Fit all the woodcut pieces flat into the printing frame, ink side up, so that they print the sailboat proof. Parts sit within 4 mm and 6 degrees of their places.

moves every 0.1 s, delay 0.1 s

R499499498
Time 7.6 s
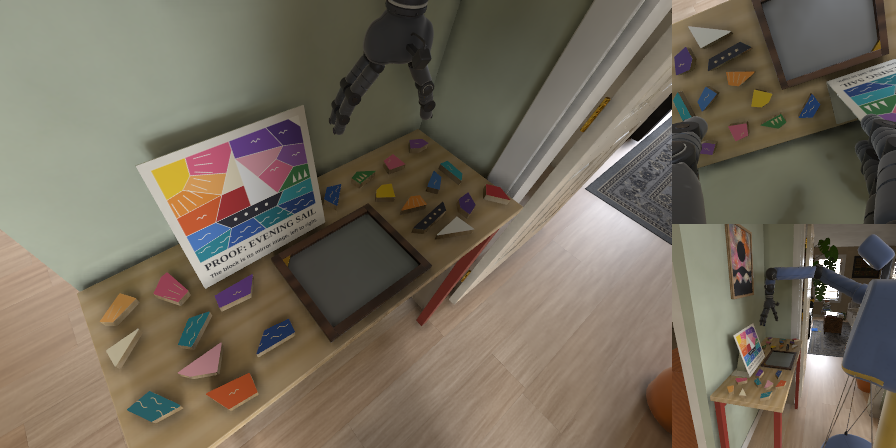C553 R530592384500600500404500472152t500408677i515590678m485590678e633496354

R501500494500498500500e501497499
R504503488500495500500e504489495
R507505479500490500500e508481491
R510507471500487500500e510475488
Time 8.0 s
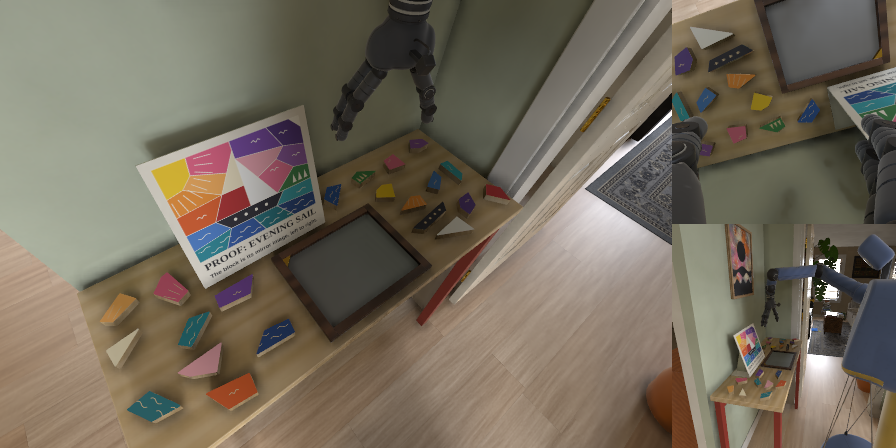C553 R531594381500600500406500467152t500408677i515590678m485590678e634493353

R509509466500485500500e509474487
R507511464500483500500e508484492
R504511464500483500500e507496498
R502512464499483500500e506502501
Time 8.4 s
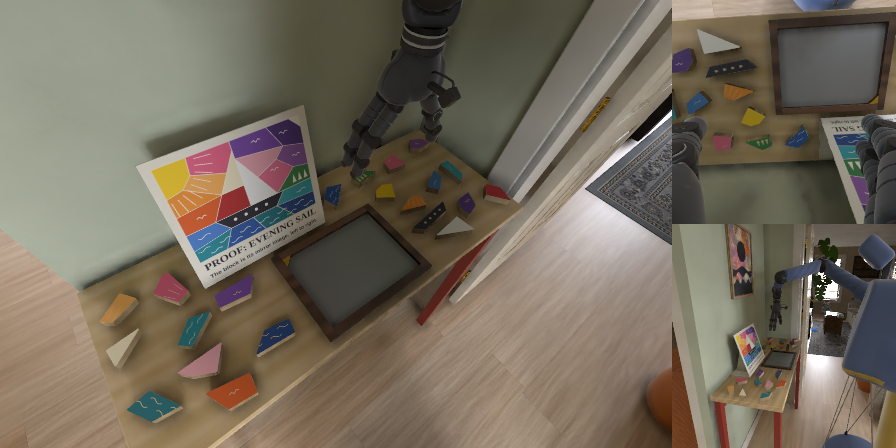C553 R535598366500600501417501445152t500408677i515590678m485590678e638482348

R501514464499482500500e503504502
R499514465499483500500e500504502
R496514465499483500500
R494515465500483500500
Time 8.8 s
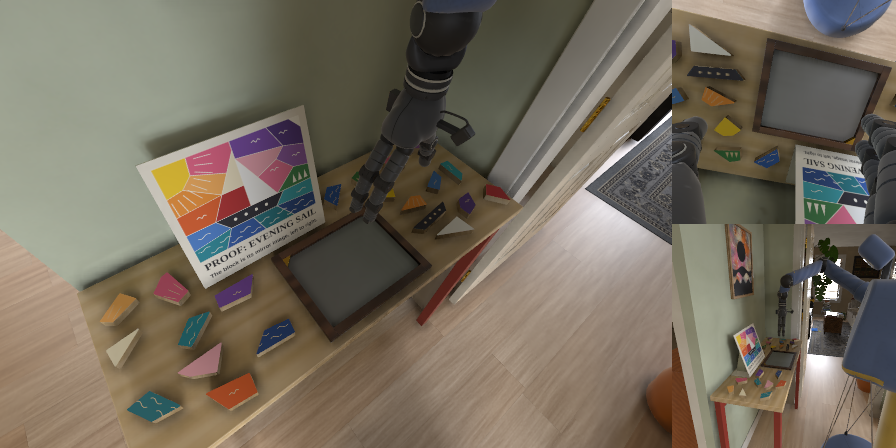C553 R536605351500600500434500425152t500408677i515590678m485590678e639482348

R492516466500483500500
R491515469499484500500
R492512475499486500500e489504503
R493509480499490500500
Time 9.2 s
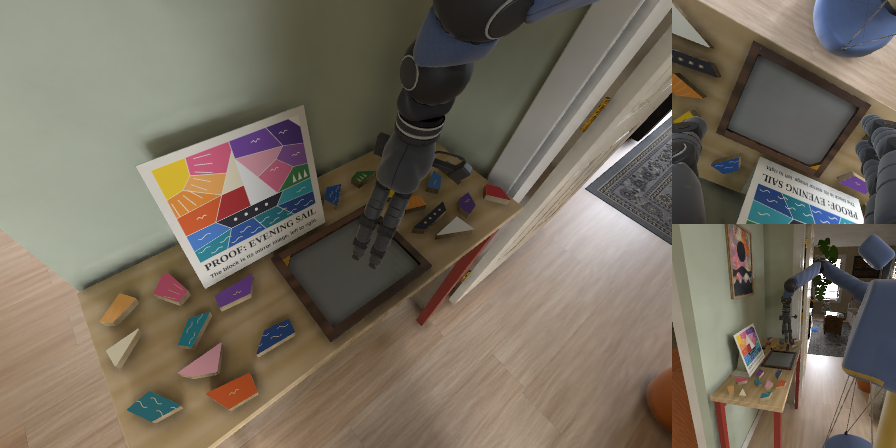C553 R533612338500600500455500411152t500408677i515590678m485590678e633485349

R495505487500494500500
hold
hold
hold
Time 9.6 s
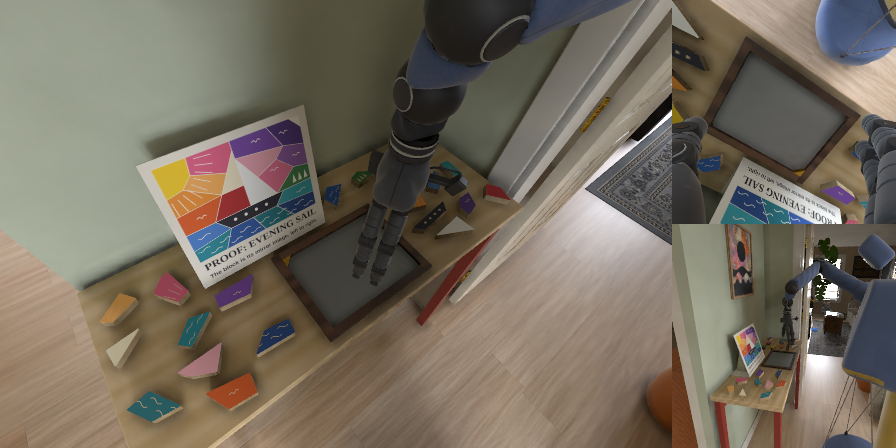C553 R531614334500600500463500407152t500408677i515590678m485590678e629485349

hold
hold
R498498497
hold
R499498498
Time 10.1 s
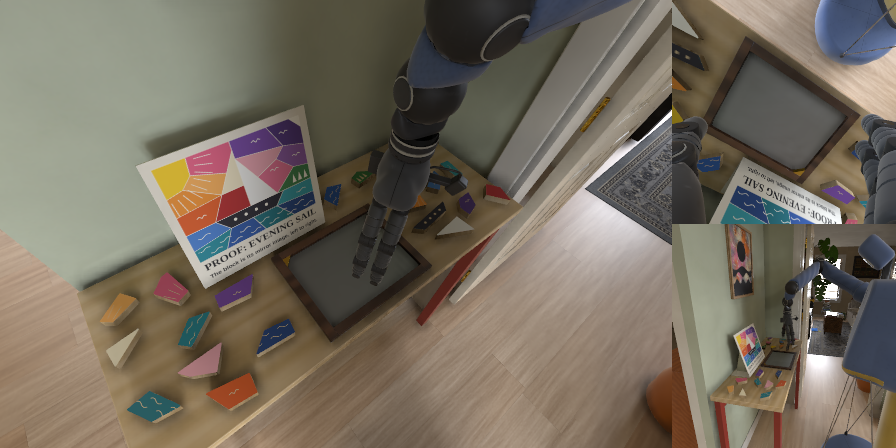C553 R531614333500600500462500407152t500408677i515590678m485590678e629485349

hold
hold
R494500495500496500500t500505500i500495500m500495500
R488502491500492500500t500512500i500488500m500488500
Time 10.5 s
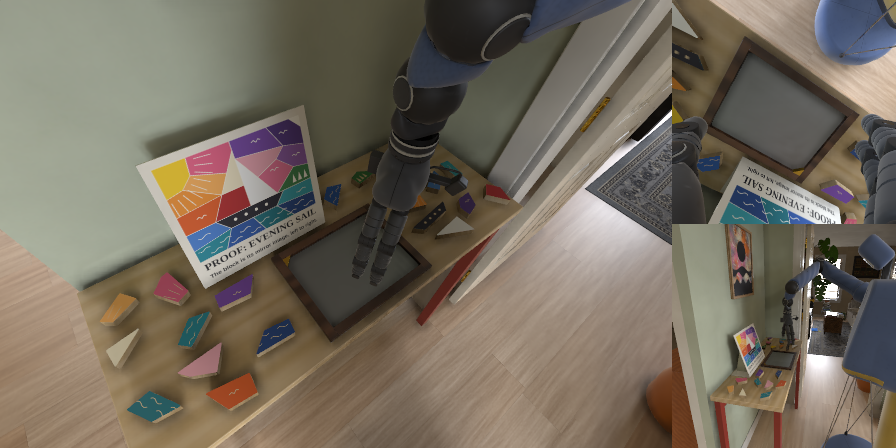C553 R531614333500600500463500407152t500408677i515590678m485590678e629485349

R482503486500489500500t500511500i500489500m500489500
R478503483500485500500t500510499i500490499m500490499
R474504481500483500500t500507499i500490499m500490499e471500498
R471506481500483500500t500506500i500489500m500489500e468500497
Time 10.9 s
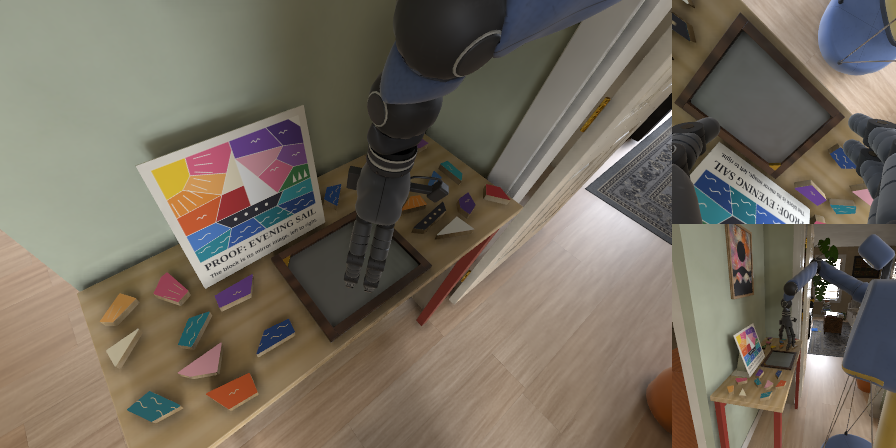C553 R523616327500600500482500402129t500423677i515575678m485575678e621485349

R471507479500482500500t500506500i500488500m500488500e467502498
R472507478500482501500t500507500i500488500m500488500e468504498
R472508478500482501500t500508500i500488500m500488500e468504497
R471508478500482501500t500508500i500488500m500488500e466505495
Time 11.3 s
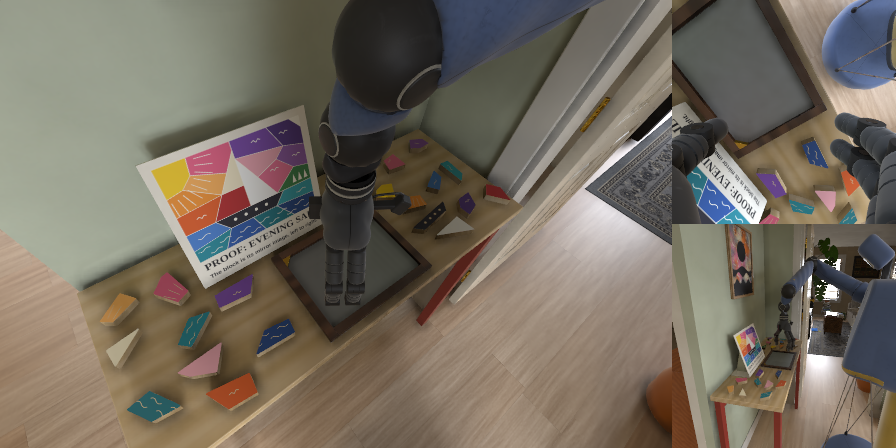C553 R510619318500600500510500400106t500431677i515560678m485560678e605485347

R470509477500482500500t500508500i500488500m500488500
R470510476500482500500t500509500i500488500m500488500
R468513476500483501500t500510500i500488500m500488500
R468517476500483501500t500510500i500488500m500488500e461510491
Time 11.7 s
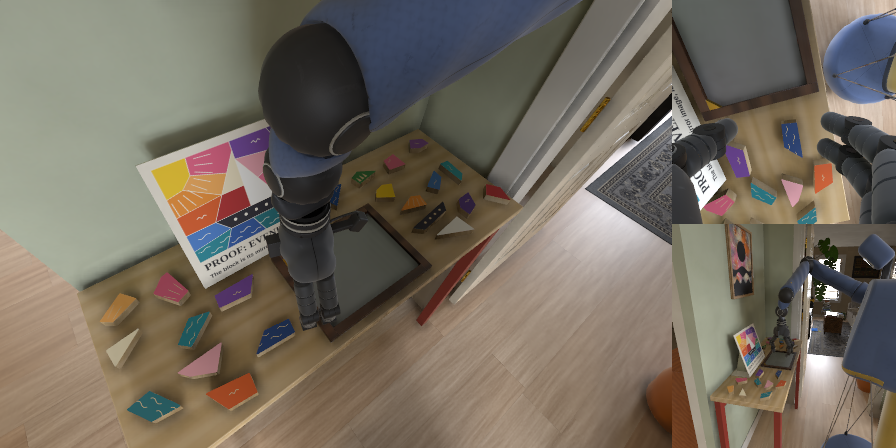C553 R497624308501600500537500407081t500442677i515545678m485545678e588487344

R472523478500485501500t500510500i500495500m500495500
R477526482500489501500t500512500i500495500m500495500
R485525489500493501500t500512500
R493520495t500502500
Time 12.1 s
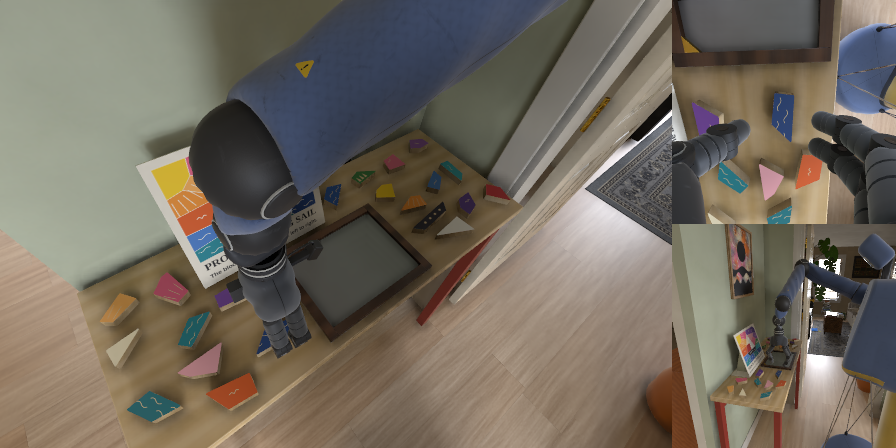C553 R486635299500600499555499417059t500455677i515537678m485537678e572493340

R498511497t500508498i500492498m500492498
Rt500502500i500499500m500499500
R500498499501500500500t500510498i500494499m500494499
Rt500501501i500504501m500504501
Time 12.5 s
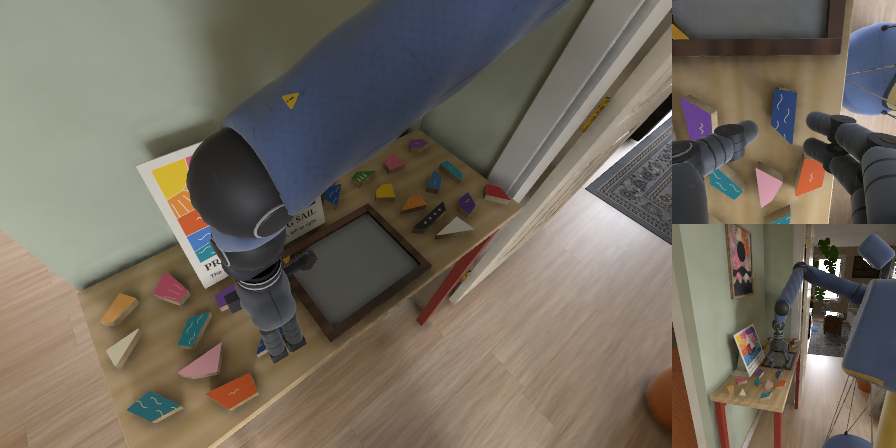C553 R485639299500600500556500417048t500462676i515532677m485532677e568497340

R500500499500500500500
R501503500i500504501m500504501
R501507500499500499500
R502512500498500498500
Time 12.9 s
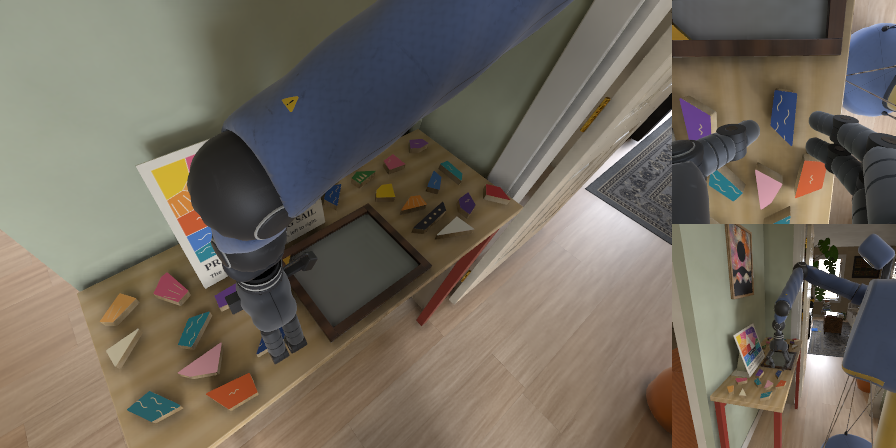C553 R485640299500600500556500417049t500463677i515535678m485535678e568497340

R502517500
R502518499499500499500e496513503
R501517499e496512502
R500514499e497511502
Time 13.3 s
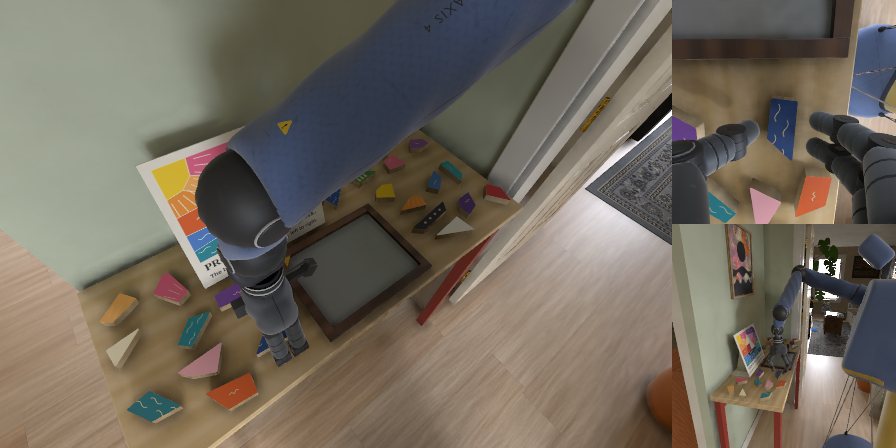C553 R486648299502600497556496417050t500463677i515535678m485535678e567502341

R500509499
R500503500
R500501500
hold
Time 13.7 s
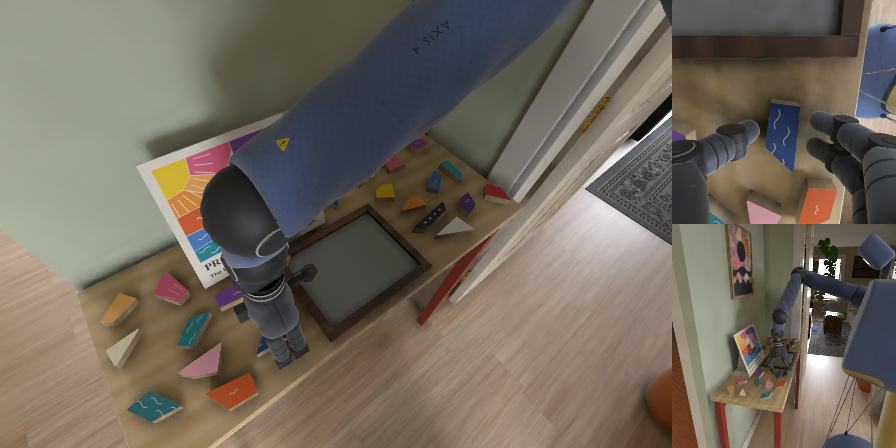C553 R486652299502600497556496418050t500463677i515535678m485535678e565505342

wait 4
R500499499
hold
hold
R500499499t500505500i500495500m500495500
hold
Rt500505500i500494500m500494500
Rt500505500i500495500m500495500
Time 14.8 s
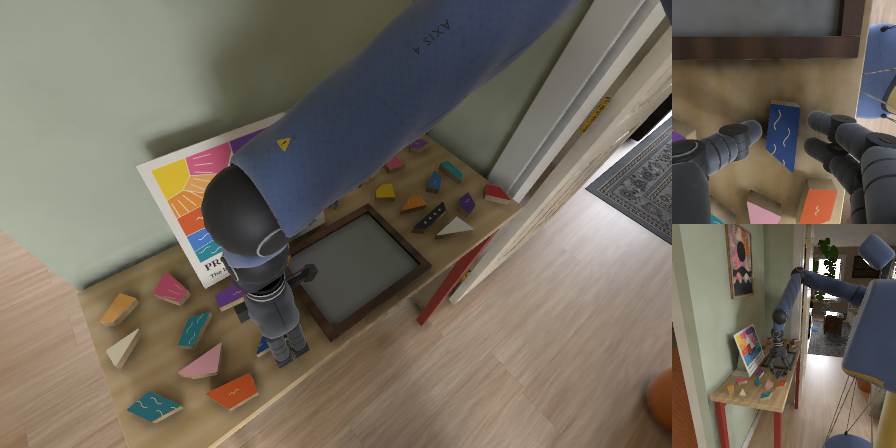C553 R486652300502600497556497417043t500467677i515532678m485532678e566506342

Rt500505500i500495500m500495500
Rt500505500i500495500m500495500
Rt500505500i500495500m500495500
Rt500505500i500495500m500495500
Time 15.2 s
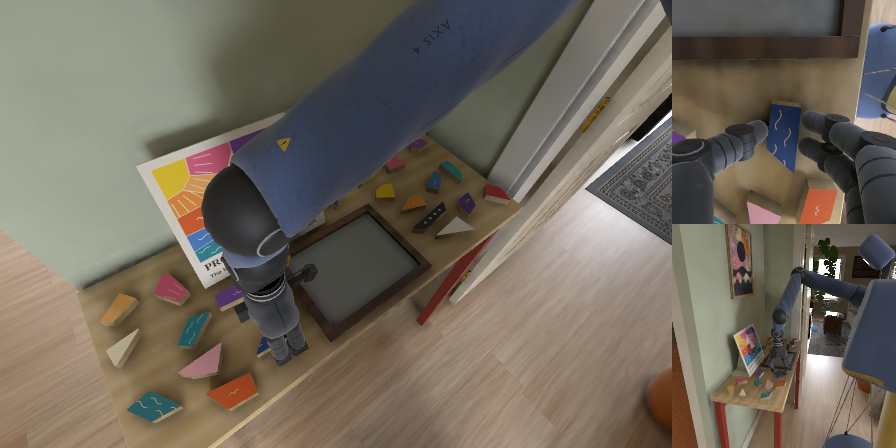C553 R486652300502600497556497417031t500472677i515526678m485526678e566506342

Rt500502499i500498499m500498499
Rt500504498i500497498m500497498
Rt500508497i500494498m500495498
Rm500494498
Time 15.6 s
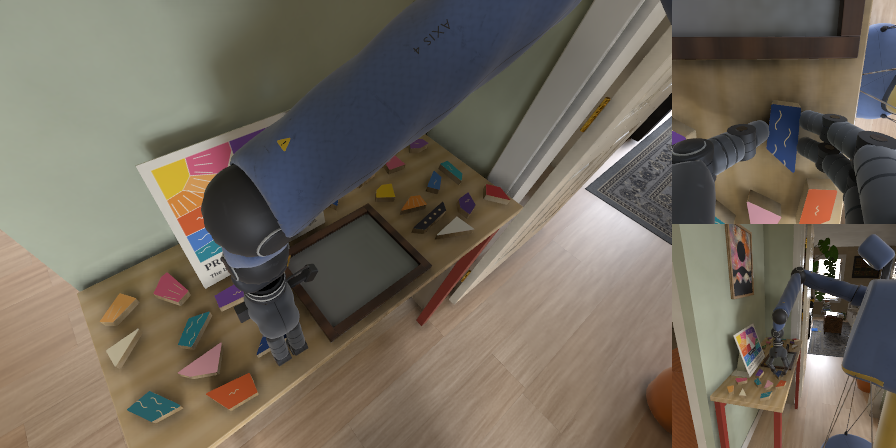C553 R486652300502600497556497417028t500474677i515524678m485524678e566506342

hold
hold
R500490499
R500481499500501500500
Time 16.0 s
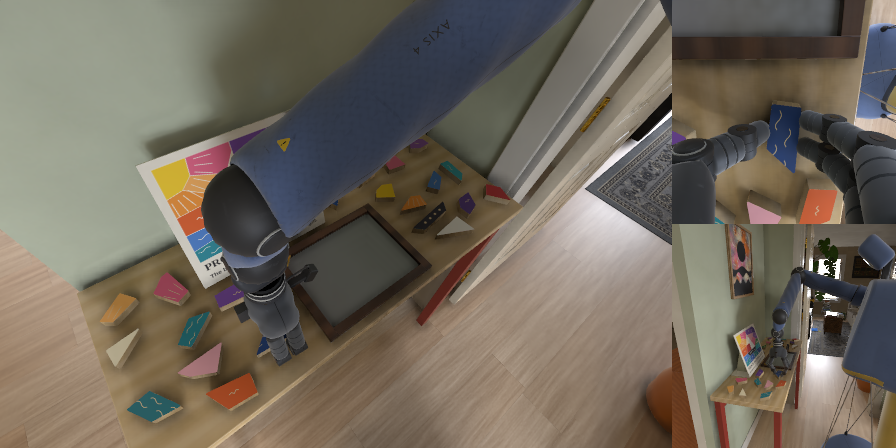C553 R486651300502600497556496417027t500474676i515524678m485524678e566506342

R502476500500506500500
R504478500500511500500
R505483501500515500500
R505489502500517500500e511498504
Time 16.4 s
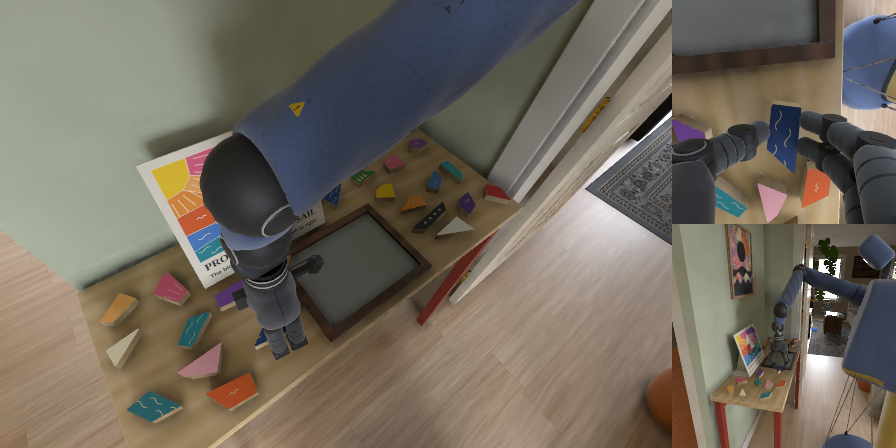C553 R487642300501600497546497411027t500474676i515524678m485524678e570501342

R505493502500517499500
R505495502500517499500
R505497502500518500500
R505498502500518500500
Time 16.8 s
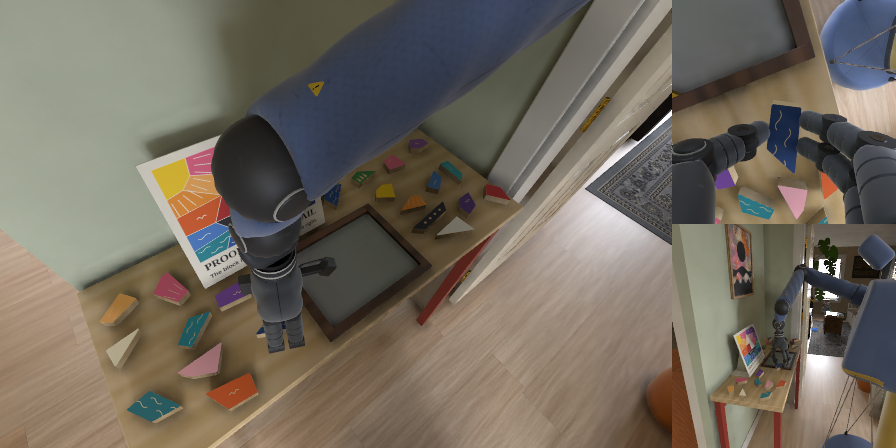C553 R490639302501600497521497402027t500474676i515524678m485524678e574501344

R506499501500517500500
R506499501500518500500
R505500501500518500500e508506506
R505500501500517499500e507505505
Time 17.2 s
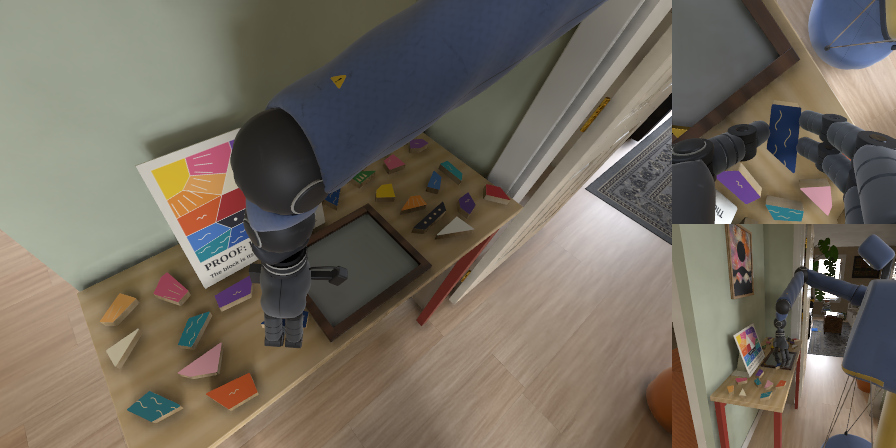C553 R493639303500600496493496400027t500474676i515524678m485524678e579504347

R505499501500517499500e509506505
R506499501500518500500e510507506
R506498502500517500500e510506506
R506499501500517500500e509507505
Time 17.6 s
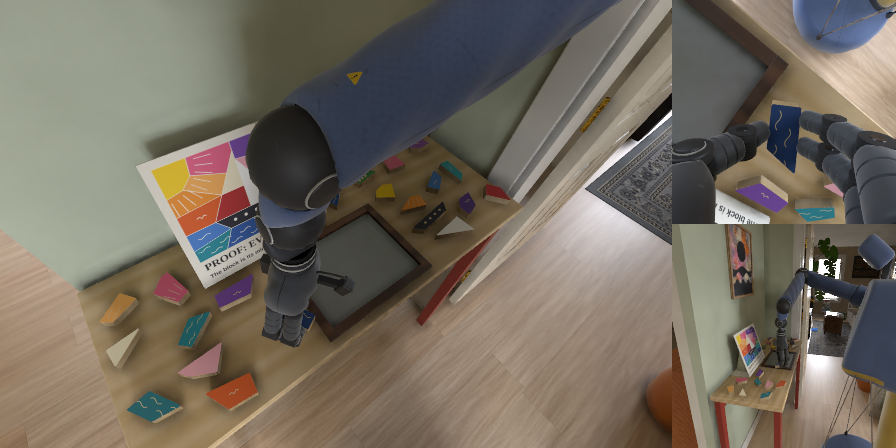C553 R495639304499600496467496406027t500474676i515524678m485524678e583506350

R505500501500518500500e509508505
R505499502500518500500
R506499502500518499500
R506499501500517499500
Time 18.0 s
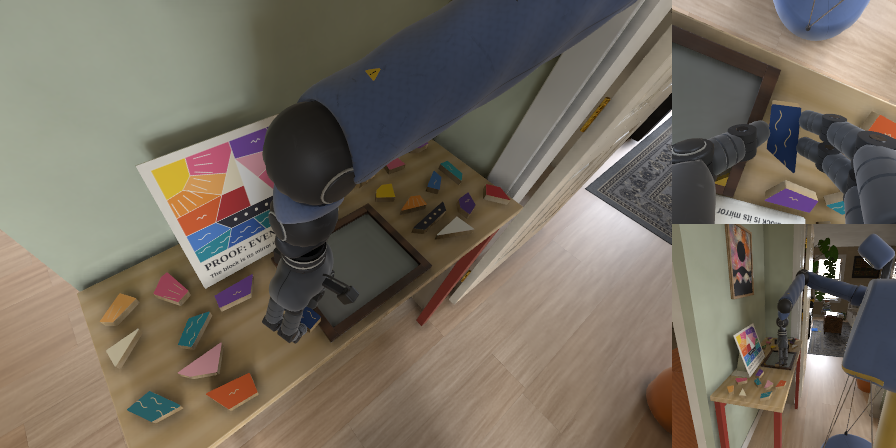C553 R498639305498600496442496418027t500474676i515524678m485524678e587508352

R505498501500517500500
R506499501500518500500
R506499501500518500500e508504503
R505499501501517500500
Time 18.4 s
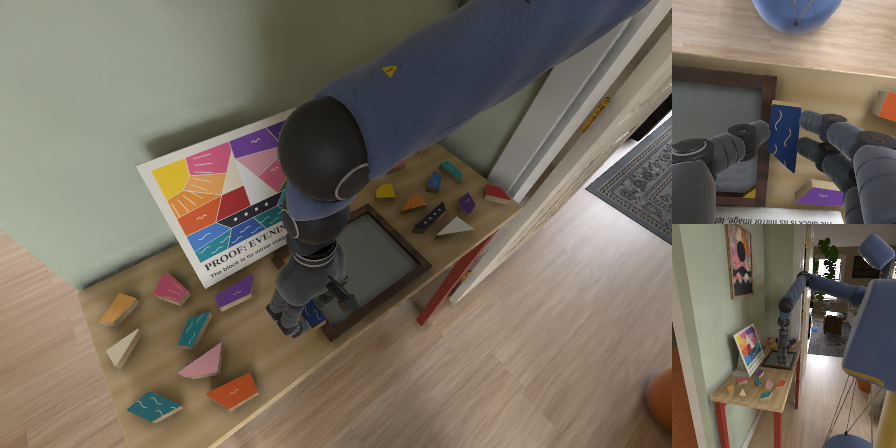C553 R501639306498600497422496437027t500474676i515524678m485524678e591511354

R505499502501517500500
R505499502500517500500
R506499502500518500500
R506499501500518500500
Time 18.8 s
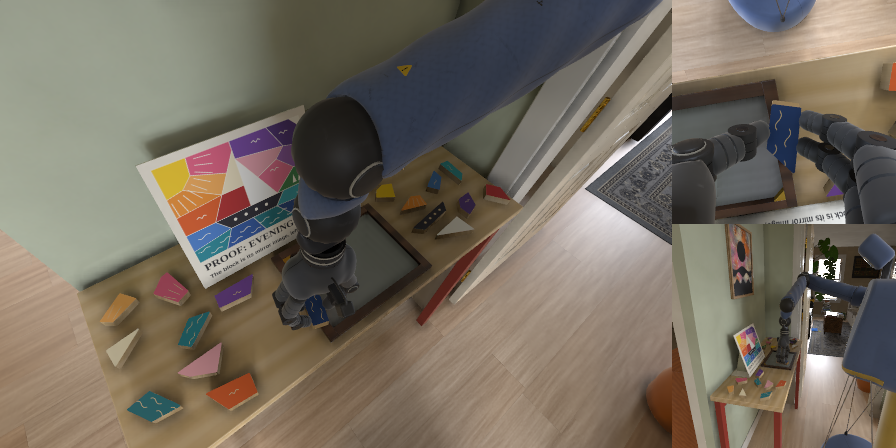C553 R503639308497600498408496460027t500474676i515524678m485524678e594512355

R505499501500517499500
R504499502500517499500e506503502
R504499502500518500500e508502502
R505498501500518500500
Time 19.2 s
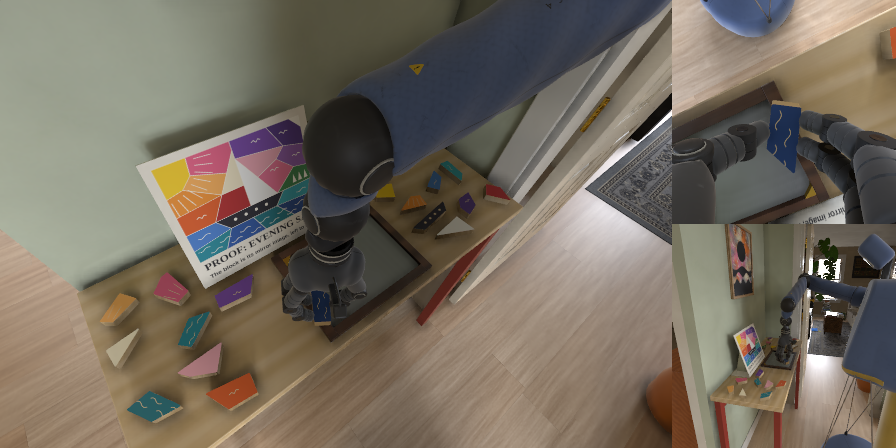C553 R506639309497600499401497486027t500474676i515524678m485524678e597514356

R506498501500518500500
R506500501500517500500
R505500501500517500500
R505500502500518500500
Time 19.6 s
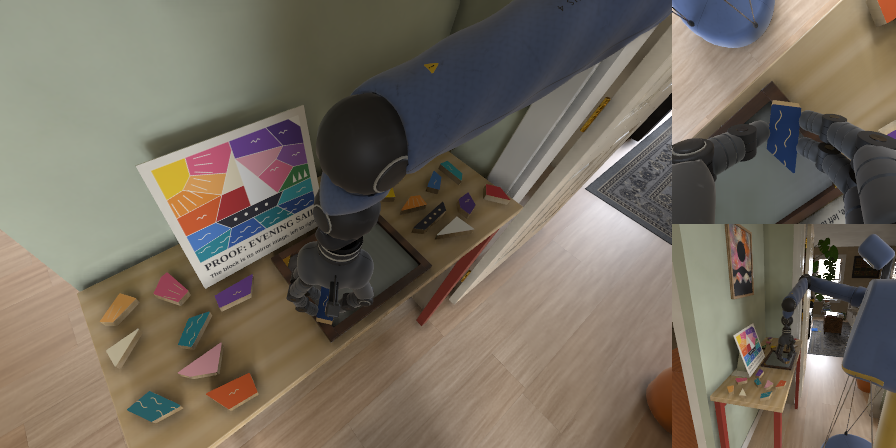C553 R509639310496600499401496514027t500474676i515524678m485524678e601516357

R506500502500517500500e507503501
R506500501500517500500
R506500501500518500500
R505500501500518499500
